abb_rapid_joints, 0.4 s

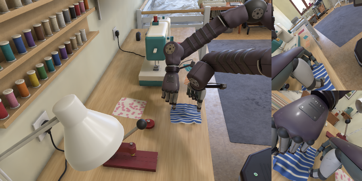R joints -15 63 -22 68 -135 -58 70, 700 12 50, 0 0 -100, 3 100 0, 24, tips 15 14 140, 15 70 141, 6 35 80, -9 32 70, -22 32 63. L joints 22 53 49 98 -32 41 -56, 590 16 49, 1 0 -100, 3 100 0, 24, tips 15 -14 139, 15 -70 141, 7 -35 80, -9 -32 70, -22 -32 63. Torso joints 458. Camera 677 841 674, 20 -81 -55, -98 -19 -8
T_ROB_R: MoveAbsJ [-15.5,62.7,-22.3,67.7,-135.4,-57.7,70.1], vmax, fine, tool0;
T_ROB_R: g_MoveTo 23.9;
T_ROB_R: Set_thumb [14.8,13.5,139.6];
T_ROB_R: Set_index [14.7,69.7,140.8];
T_ROB_R: Set_middle [6.3,35.2,79.9];
T_ROB_R: Set_ring [-8.8,32.4,70.4];
T_ROB_R: Set_little [-22.3,32.1,62.9];
T_ROB_L: MoveAbsJ [21.5,53.4,48.6,98.2,-31.6,41.3,-55.9], vmax, fine, tool0;
T_ROB_L: g_MoveTo 24.1;
T_ROB_L: Set_thumb [15.3,-13.5,139.4];
T_ROB_L: Set_index [15.2,-69.9,140.8];
T_ROB_L: Set_middle [6.9,-35.4,80.0];
T_ROB_L: Set_ring [-8.8,-32.2,70.4];
T_ROB_L: Set_little [-22.1,-31.6,62.9];
Set_torso [458.4];

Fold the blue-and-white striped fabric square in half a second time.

T_ROB_R: MoveAbsJ [-15.2,66.4,-22.1,64.0,-135.5,-59.2,68.6], vmax, fine, tool0;
T_ROB_R: g_MoveTo 23.8;
T_ROB_R: Set_thumb [14.9,13.3,139.6];
T_ROB_R: Set_index [14.5,70.1,140.4];
T_ROB_R: Set_middle [6.1,34.9,79.1];
T_ROB_R: Set_ring [-8.8,32.4,70.5];
T_ROB_R: Set_little [-22.3,32.0,63.0];
T_ROB_L: MoveAbsJ [21.6,54.2,46.2,98.8,-32.4,37.7,-54.5], vmax, fine, tool0;
T_ROB_L: Set_thumb [15.4,-13.0,139.4];
T_ROB_L: Set_middle [6.9,-35.4,80.1];
T_ROB_L: Set_ring [-8.8,-32.2,70.5];
T_ROB_L: Set_little [-22.2,-31.6,63.0];
